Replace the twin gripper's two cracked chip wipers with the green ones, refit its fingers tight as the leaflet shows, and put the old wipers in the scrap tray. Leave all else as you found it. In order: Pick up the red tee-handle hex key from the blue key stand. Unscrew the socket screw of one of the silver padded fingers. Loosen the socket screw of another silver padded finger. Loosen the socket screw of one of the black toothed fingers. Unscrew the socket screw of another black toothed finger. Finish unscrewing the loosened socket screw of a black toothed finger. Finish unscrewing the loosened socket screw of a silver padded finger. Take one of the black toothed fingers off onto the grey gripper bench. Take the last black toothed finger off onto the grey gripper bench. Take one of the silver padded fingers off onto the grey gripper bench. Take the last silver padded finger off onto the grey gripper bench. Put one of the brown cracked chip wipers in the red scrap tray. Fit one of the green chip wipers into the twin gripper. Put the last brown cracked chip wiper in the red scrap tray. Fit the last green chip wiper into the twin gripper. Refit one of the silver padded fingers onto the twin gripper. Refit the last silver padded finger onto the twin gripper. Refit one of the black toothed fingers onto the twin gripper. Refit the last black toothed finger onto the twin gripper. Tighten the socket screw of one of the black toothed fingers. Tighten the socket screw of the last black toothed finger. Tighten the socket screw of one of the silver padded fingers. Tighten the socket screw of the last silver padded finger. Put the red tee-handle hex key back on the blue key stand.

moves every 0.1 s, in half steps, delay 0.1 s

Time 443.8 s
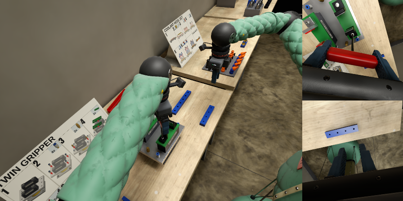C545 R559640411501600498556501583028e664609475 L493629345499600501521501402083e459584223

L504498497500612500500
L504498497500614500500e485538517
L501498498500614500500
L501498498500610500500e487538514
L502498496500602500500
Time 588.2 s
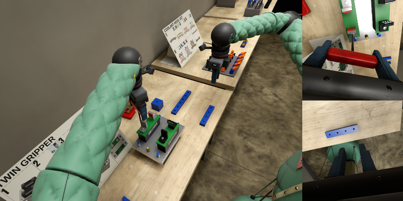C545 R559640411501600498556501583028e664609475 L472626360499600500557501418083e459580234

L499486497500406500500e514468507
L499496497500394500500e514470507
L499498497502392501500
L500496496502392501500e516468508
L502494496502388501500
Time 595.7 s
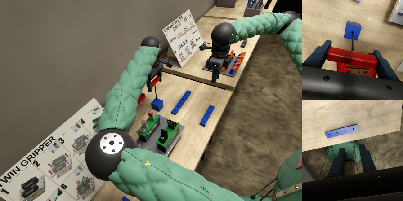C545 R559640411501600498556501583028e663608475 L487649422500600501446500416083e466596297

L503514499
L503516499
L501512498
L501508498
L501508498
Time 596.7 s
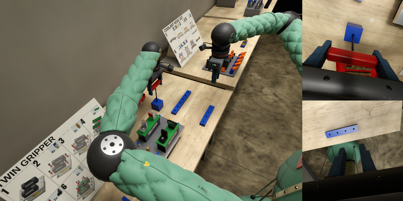C545 R559640411501600498556501583028e663608475 L488655423500600500446500416083e465599297

L501512498
L501526498
L501536498
L504532497
L504526497
L504514497
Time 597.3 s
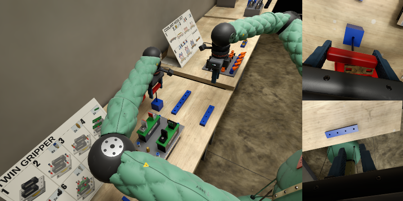C545 R559640411501600498556501583028e663608475 L488662422500600500447500415083e465603298

L503506499
hold
hold
hold
L503500499503500499527
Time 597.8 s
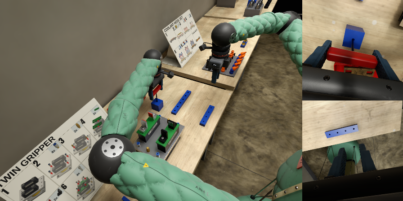C545 R559640411501600498556501583028e663608475 L488664422499600500447499415083e464604298

hold
hold
hold
L500482496
L499462497
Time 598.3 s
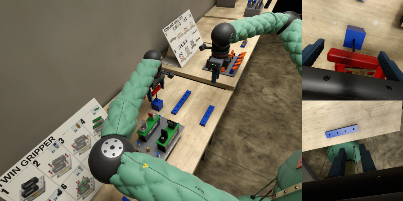C545 R559640411501600498556501583028e663608475 L488665423500600501446500416110e464604298

L500436496
L504414491e513464506
L507408475e509456491
L516420452
L521436432
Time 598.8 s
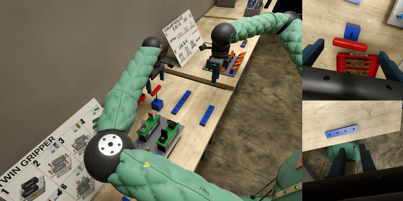C545 R559640411501600498556501583028e663608475 L489647419499600501447501415110e466595295

L526446426
L526456430
L523466442
L516476461
hold
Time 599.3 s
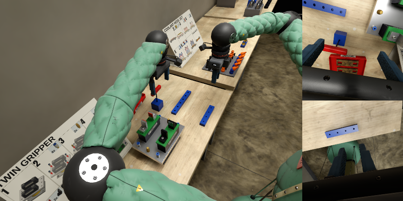C545 R559640411501600498556501583028e663608475 L495635403499600501446501416110e462588282

hold
hold
hold
hold
L502496496
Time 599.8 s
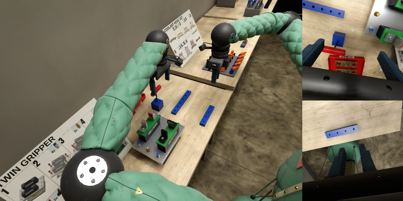C545 R559640411501600498556501583028e663608475 L495635402500600501447501415110e462588280

hold
hold
hold
hold
hold
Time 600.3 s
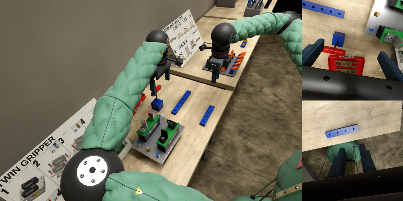C545 R559640411501600498556501583028e663608475 L495635402500600501447501415110e462588280

done
